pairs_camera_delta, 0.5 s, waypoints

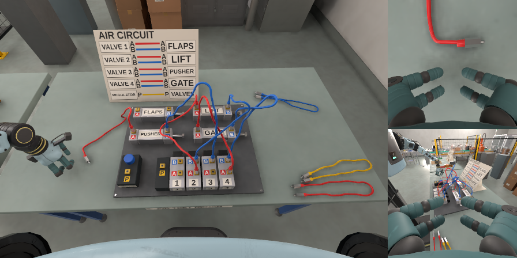R 460 -48 382, -94 -5 34, 23 -82 53, 25, tips 19 -21 109, 19 21 109, -19 21 109, -19 -21 109. L -476 125 686, 7 50 87, 61 66 -43, 27, tips 19 21 109, 19 -21 109, -19 -21 109, -19 21 109. Base. Head 0 57. Camera 1478, 0 -54 -84

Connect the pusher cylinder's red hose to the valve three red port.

R: position x=+0 y=+0 z=+0 rotation rx=+0.1 ry=+0.0 rz=+0.0 grip=+1 thumb thumb_x=+0 thumb_y=+0 thumb_z=+0 index index_x=+0 index_y=+1 index_z=+0 middle middle_x=+0 middle_y=+1 middle_z=+0 ring ring_x=+0 ring_y=-1 ring_z=+0 | L: position x=+0 y=+5 z=+10 rotation rx=+0.1 ry=+0.0 rz=+0.0 grip=-1 thumb thumb_x=+0 thumb_y=+0 thumb_z=+0 index index_x=+0 index_y=+0 index_z=+0 middle middle_x=+0 middle_y=+0 middle_z=+0 ring ring_x=+0 ring_y=+0 ring_z=+0 | base forward=+0 left=+0 turn_left=+0.0 | head pan=-0.1 tilt=-0.1
